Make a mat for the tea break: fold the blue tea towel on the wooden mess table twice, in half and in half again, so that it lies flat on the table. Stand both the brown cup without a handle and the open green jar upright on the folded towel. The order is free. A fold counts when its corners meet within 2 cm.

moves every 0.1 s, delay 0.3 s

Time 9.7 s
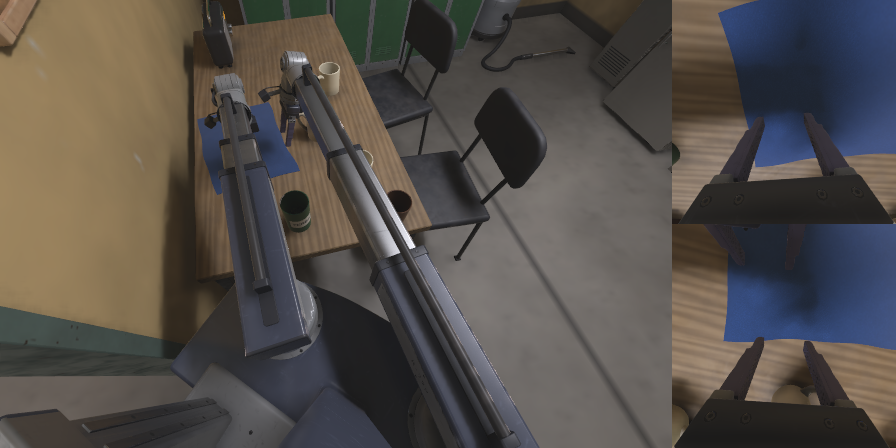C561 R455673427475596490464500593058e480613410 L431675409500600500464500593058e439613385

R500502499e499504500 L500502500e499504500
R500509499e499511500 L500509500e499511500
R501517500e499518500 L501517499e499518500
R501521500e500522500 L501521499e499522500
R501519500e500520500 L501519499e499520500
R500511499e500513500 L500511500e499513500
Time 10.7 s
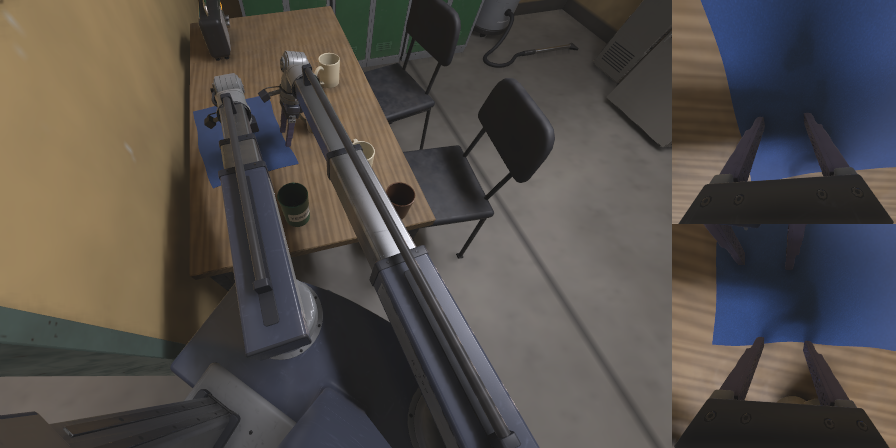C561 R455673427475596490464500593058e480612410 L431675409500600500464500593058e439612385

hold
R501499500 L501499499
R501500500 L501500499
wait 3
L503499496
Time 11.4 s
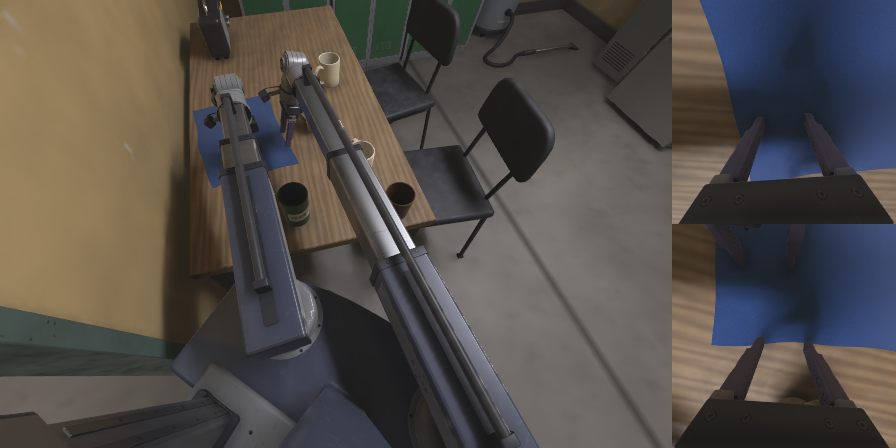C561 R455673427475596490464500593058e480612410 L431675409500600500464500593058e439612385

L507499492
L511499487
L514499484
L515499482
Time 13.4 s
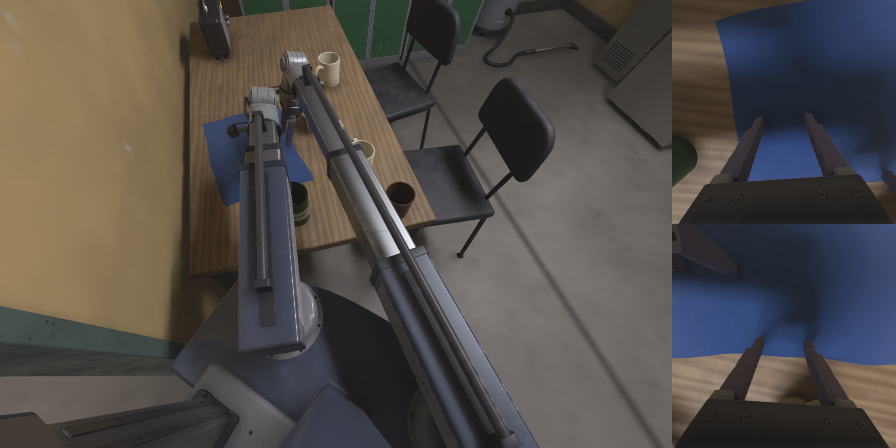C561 R455673427475596490464500593058e479613410 L441674392480598492464500593058e458613372

R503499498500500498500 L447499514501499500500
R503499498501499499500 L447498514
R503499499501499499500 L449498513
R503499499 L458498511
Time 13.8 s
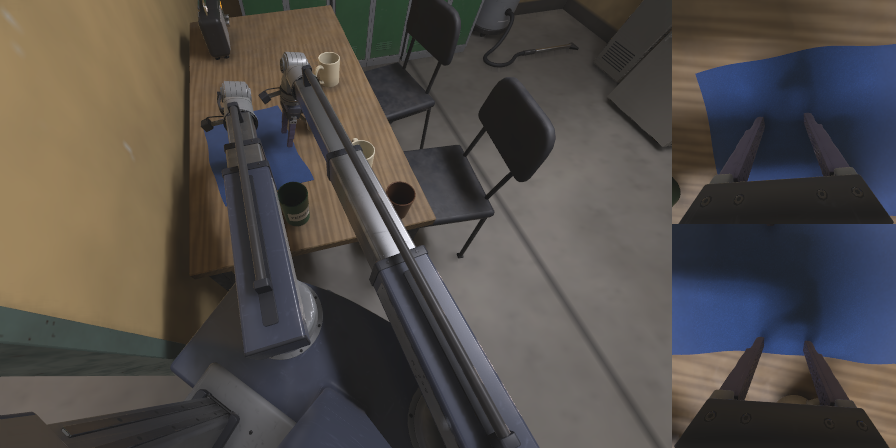C561 R456674427478597491464500593058e480612409 L421674397480597491464501593058e444612378

R502499499500500499500 L469498507
R502499499 L483498503
L495498501500499500500
hold
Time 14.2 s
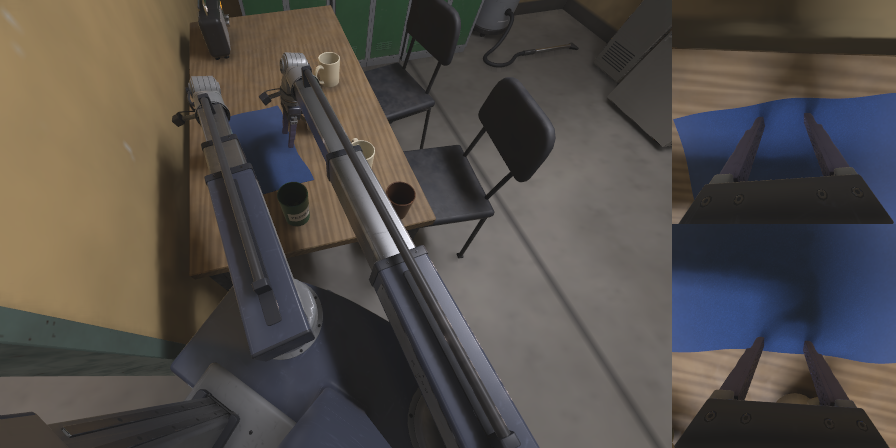C561 R457674427479597492463500593058e480612408 L402674402480598492463500593058e427612384

hold
hold
hold
R500499501 L500498501
R499499503 L499498503
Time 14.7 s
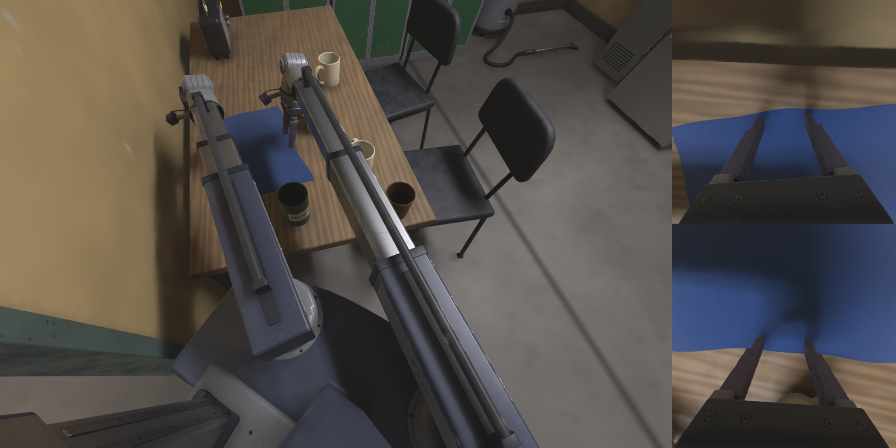C561 R458674427480598492463500593058e479612408 L400674403480598492462500593058e423612385

hold
hold
hold
hold
R501500500 L500500500
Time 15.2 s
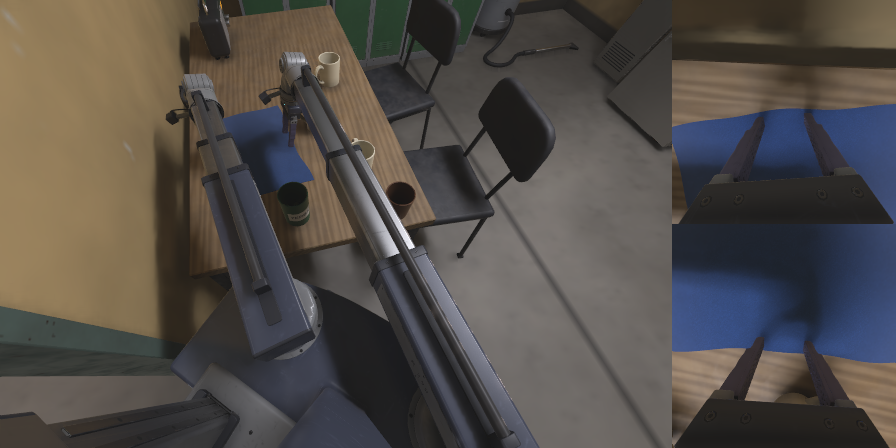C561 R457674427480598492463500593058e479612409 L399674404480598491462500593058e422612386

R501502500 L500502500
R501502499
R500500499 L501500499
hold
R500500500
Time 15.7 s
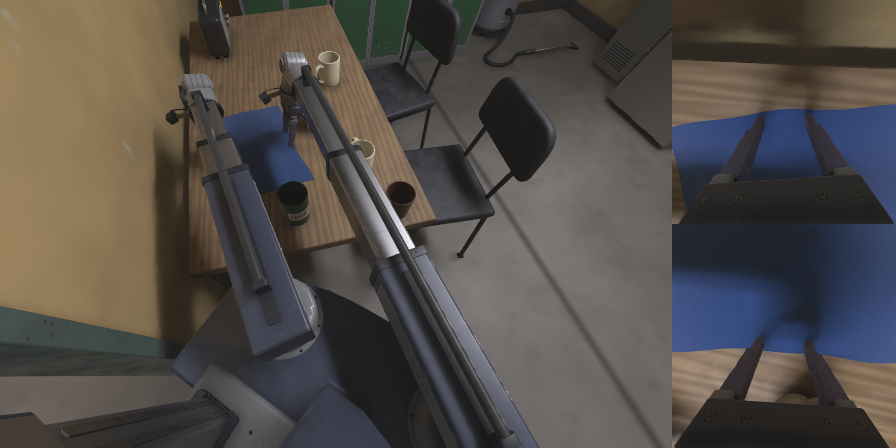C561 R457674428480598492463500593058e479612409 L399674404480598492462500593058e422612386

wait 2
R500500500500500500490 L501500499500500500490
R500500500500500500490 L501500499500500500490
R500500500500500500490 L501500499500500500490
L500500500500500500490
R500500500500500500490 L500500500500500500490
R500500500500500500490 L500500501500500500490
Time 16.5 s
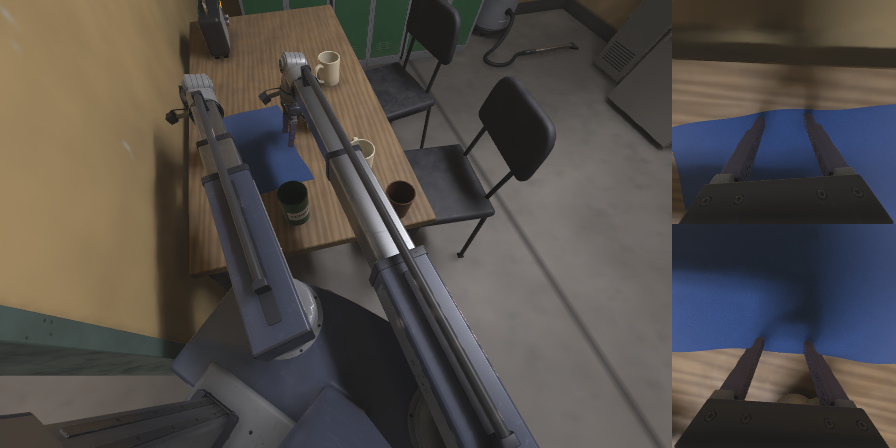C561 R457674428480598492463500593058e479613410 L399674404480598492462500593053e422613387

R500500500500500500490 L501499500500500500490
R500500500500500500490 L501500500500500500490
R500500500500500500490 L501500500500500500490
R500500500500500500490 L500500501500500500490
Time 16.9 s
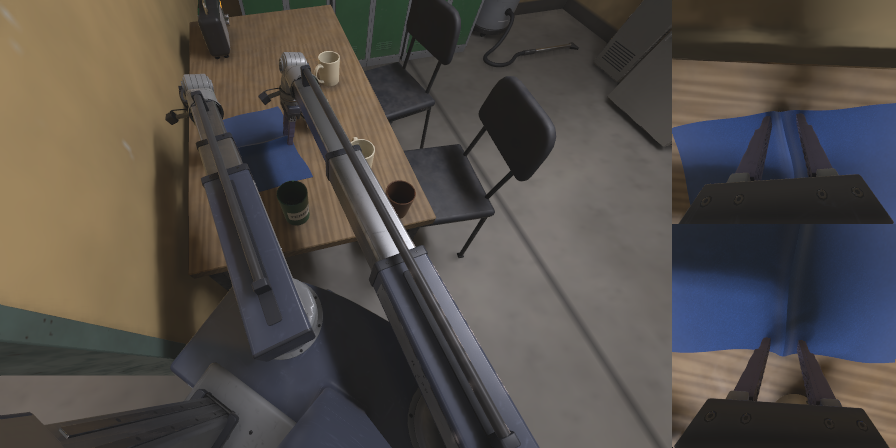C561 R457674428480598492463500593039e479613410 L399674404480598492462500593035e422613387

R500500501500500500490 L500499501500500500490
R500500501500500500490 L500500500500500500492
R501500500500500500493 L500500500500500500494
R501500500500500500495
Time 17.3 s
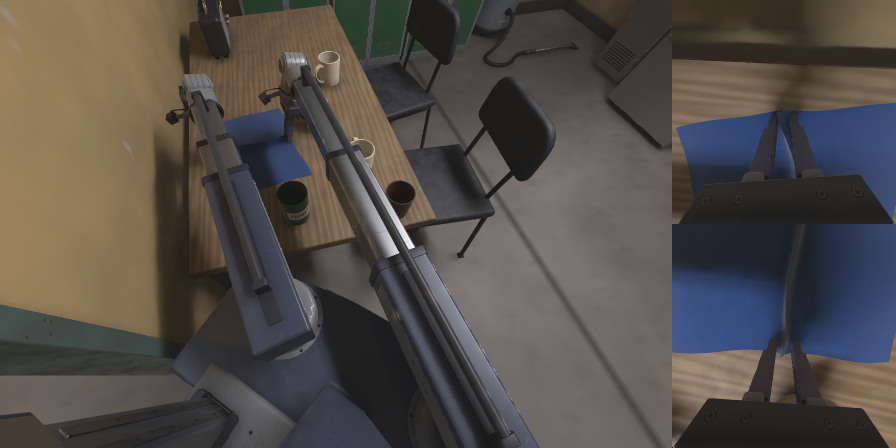C561 R457674428480598492463500593020e479613410 L399674404480598492462500593017e422613387

hold
hold
hold
hold
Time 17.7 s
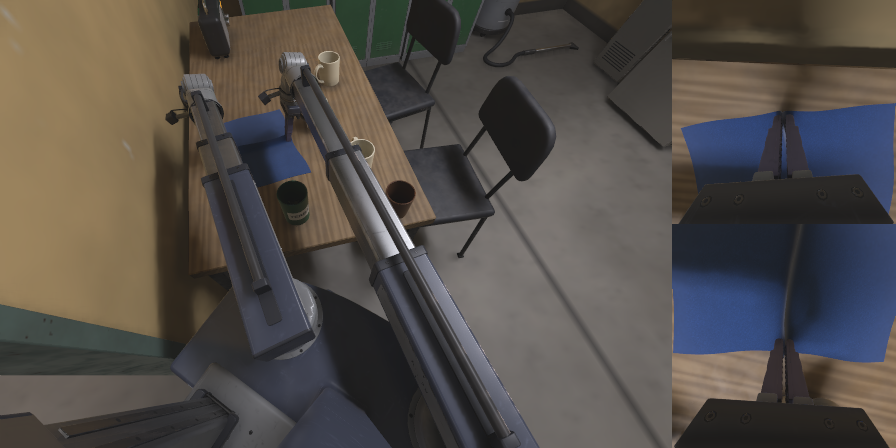C561 R457674428480598492463500593003e479613410 L399674404480598492462500593005e422613387

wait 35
R500499501 L501499500
R500494501e500494500 L501494500e500494500
R500488500e500488500 L500488500e500488500
R501483499e500485500 L500483500500500500495e500485500
R501486499e500488500 L501486499e500488500
hold
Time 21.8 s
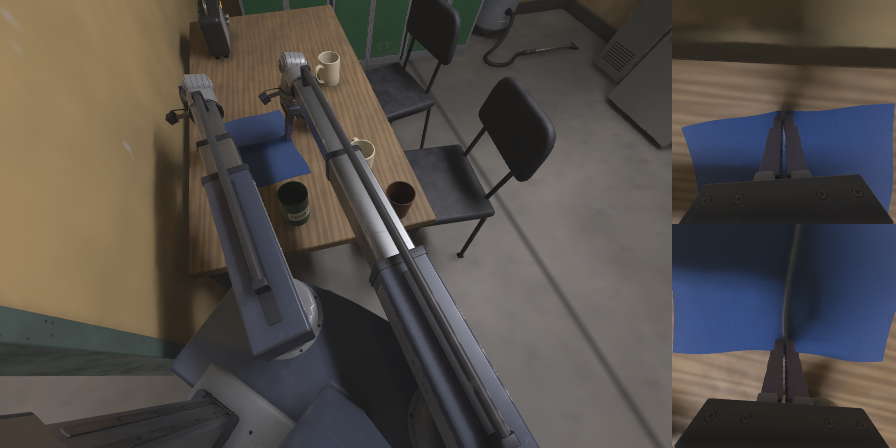C561 R457674428480598492463500593003e479613409 L399674404480598492462500593003e422613386

hold
hold
R501498499
hold
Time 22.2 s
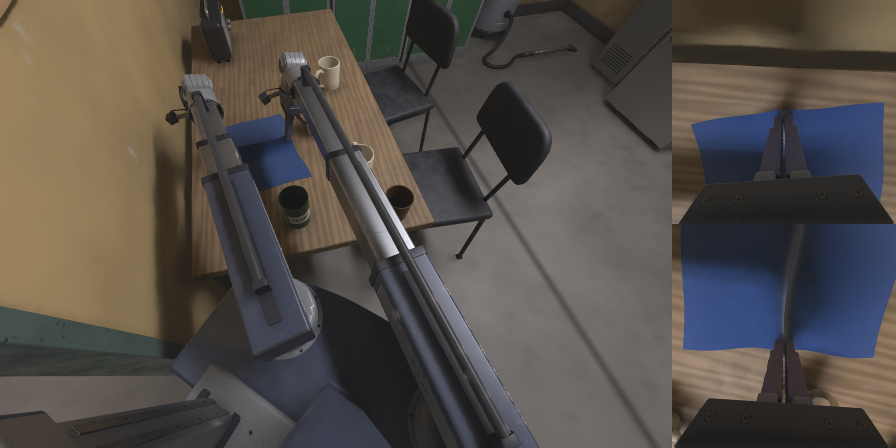C561 R457674427480598492463500593003e479612409 L399674404480598492462500593003e422612386

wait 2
R501497500503500503500 L500497500503501503500
R501496500506500505500 L500496500506501505500
R501495499511501507500 L501495499511501507500
R501494499515502507500 L501493499515502507500
R501493499517503504500 L500493499518503505500
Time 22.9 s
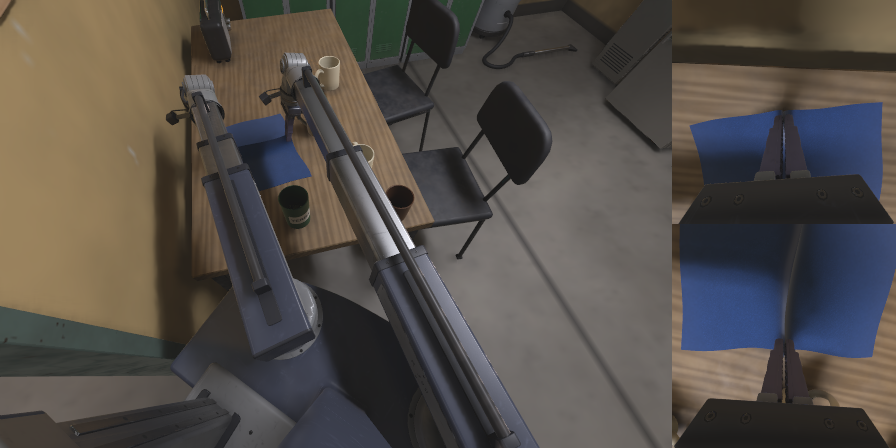C561 R457674427478597494463497593003e480613408 L399674404478597494463497593003e423613385

R501492500518503501500 L500492499519503502500
R501492500519503498500 L499492499518503498500
R501491500518503495500 L500491500518503495500
R502491499517503492500 L500491500517504492500
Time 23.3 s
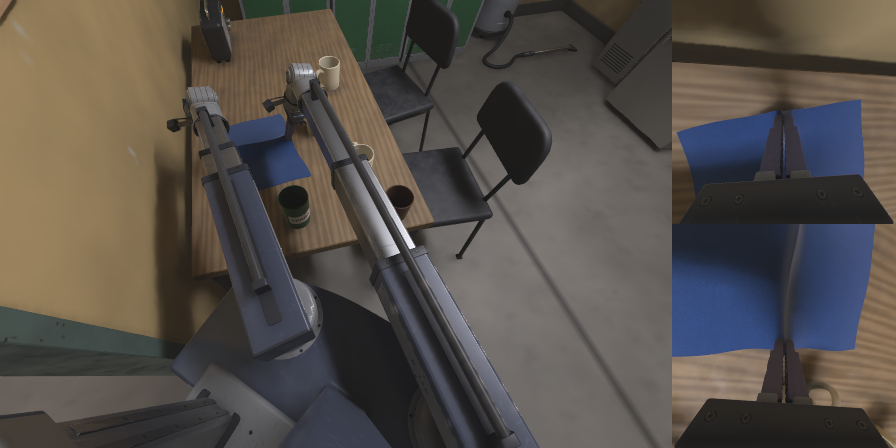C561 R457672427471595514466476591003e484612397 L399672404471595515466476591003e428612374

R504490500516505490500 L502490501516505491500
R507489499515506489500 L504489503514506489500
R510488498513508488500 L506489506513507488500
R513488497512509488500 L507487509512509488500
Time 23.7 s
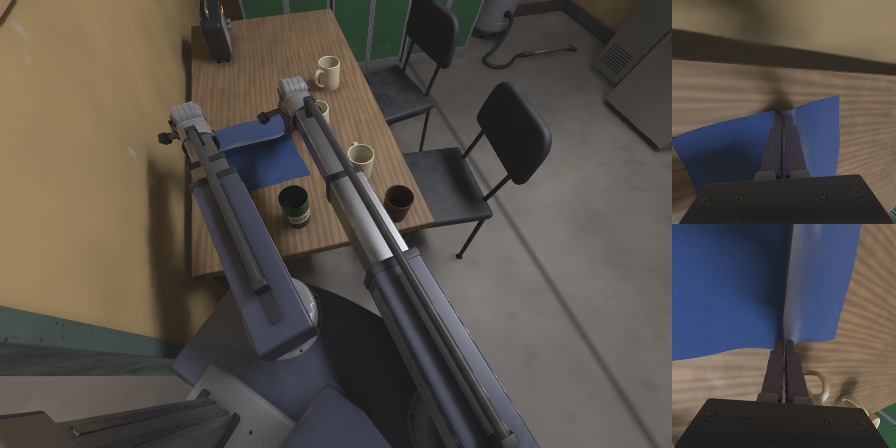C561 R458669428479590538467457584003e482612383 L399669404480590538468457584003e425613360

R517487497511511489500 L510486511511511489500
R521485495511512490500 L513484514511512491500
R525483494511514492500 L517483517511513493500
R528481493512514496500 L520481520512513496500
